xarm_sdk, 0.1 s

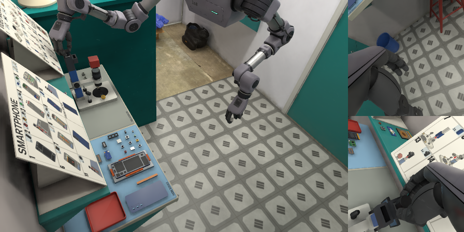R 622 -374 1178, 0 0 -100, 92 38 0, 20, tips 15 30 124, 22 65 125, 5 65 125, -12 41 58, -27 39 54. L 80 304 899, -34 10 -94, -94 7 34, 79, tips 15 0 124, 25 -93 125, 5 -94 126, -11 -40 66, -27 -38 59. Base. Camera 984 699 1857, -50 -47 -73, -72 69 5
right.set_servo_cartesian([621.7, -374.2, 1178.2, -180.0, 0.0, 112.5])
right.set_gripper_position(179)
right.move_thumb(14.5, 29.9, 124.5)
right.move_index(22.1, 65.0, 124.9)
right.move_middle(5.0, 65.3, 125.3)
right.move_ring(-11.6, 41.0, 57.9)
right.move_little(-27.4, 38.6, 53.5)
left.set_servo_cartesian([79.8, 303.7, 899.5, 159.8, 4.1, -96.0])
left.set_gripper_position(697)
left.move_thumb(14.5, 0.1, 124.3)
left.move_index(24.7, -93.4, 125.5)
left.move_middle(5.0, -93.7, 125.6)
left.move_ring(-11.3, -40.3, 65.7)
left.move_little(-27.1, -37.8, 59.4)
base.move(0.0, 0.0, 0.0)

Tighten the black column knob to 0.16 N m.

right.set_servo_cartesian([622.7, -373.9, 1178.2, -180.0, 0.0, 86.5])
right.set_gripper_position(50)
right.move_thumb(16.2, 44.0, 120.7)
right.move_index(22.1, 59.1, 123.3)
right.move_middle(5.0, 58.2, 123.3)
right.move_ring(-11.4, 41.2, 57.4)
right.move_little(-27.2, 39.0, 52.1)
left.set_servo_cartesian([79.8, 303.7, 899.3, 159.9, 4.1, -96.0])
left.move_thumb(14.7, 0.2, 124.3)
left.move_index(24.8, -94.0, 125.4)
left.move_middle(5.0, -93.9, 125.6)
left.move_ring(-11.6, -40.9, 65.1)
left.move_little(-27.1, -37.8, 59.5)
base.move(0.1, 0.0, 0.0)
